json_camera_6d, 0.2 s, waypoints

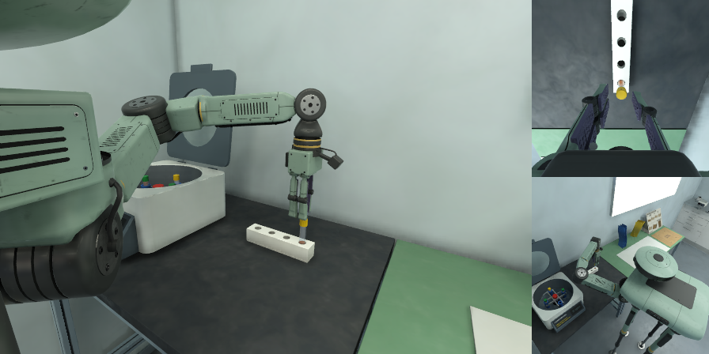R 91 76 649, -2 96 28, 55 -22 81, 38. Base. Camera 385, 2 -96 -27
{"arm": {"position": [0.091, 0.076, 0.649], "rotation": [-0.837, -0.169, 0.521, 0.547, -0.219, 0.808], "gripper": 0.038}, "base": [0.000, 0.000, 0.000]}

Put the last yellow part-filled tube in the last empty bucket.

{"arm": {"position": [0.092, 0.079, 0.650], "rotation": [-0.837, -0.169, 0.521, 0.548, -0.219, 0.808], "gripper": 0.038}, "base": [0.000, 0.000, 0.000]}
